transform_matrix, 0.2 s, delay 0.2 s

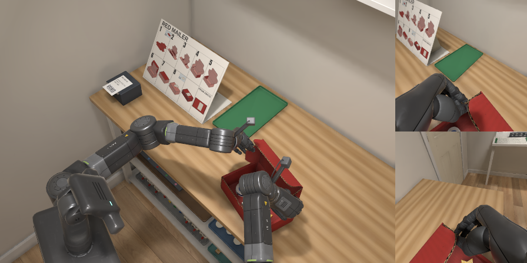R 677 -111 994, 52 35 -78, 30 -93 -22, 0, tips 16 39 124, 22 52 125, 5 52 124, -12 49 121, -27 50 109. L 676 119 994, 53 -35 -77, -30 -93 23, 0, tips 16 -39 125, 22 -52 126, 3 -52 124, -12 -50 121, -27 -49 109. Base. Camera 148 -468 2045, 30 55 -78, 88 -48 -1
right matrix: 0.800 0.297 0.522 0.677 0.114 -0.929 0.353 -0.111 0.590 -0.223 -0.776 0.994; gripper: 0.000; thumb: 0.016 0.039 0.124; index: 0.022 0.052 0.125; middle: 0.005 0.052 0.124; ring: -0.012 0.049 0.121; little: -0.027 0.050 0.109
left matrix: 0.797 -0.295 0.526 0.676 -0.110 -0.929 -0.355 0.119 0.594 0.225 -0.773 0.994; gripper: 0.000; thumb: 0.016 -0.039 0.125; index: 0.022 -0.052 0.126; middle: 0.003 -0.052 0.124; ring: -0.012 -0.050 0.121; little: -0.027 -0.049 0.109
base: 0.000 0.000 0.000

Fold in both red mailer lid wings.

right matrix: 0.805 0.265 0.531 0.676 0.074 -0.933 0.352 -0.104 0.589 -0.244 -0.770 0.994; thumb: 0.019 0.069 0.108; index: 0.019 0.032 0.115; middle: 0.004 0.045 0.120; ring: -0.012 0.047 0.120
left matrix: 0.805 -0.265 0.530 0.676 -0.074 -0.932 -0.354 0.113 0.588 0.246 -0.771 0.992; thumb: 0.021 -0.073 0.107; index: 0.019 -0.030 0.116; middle: 0.004 -0.046 0.121; ring: -0.011 -0.046 0.119
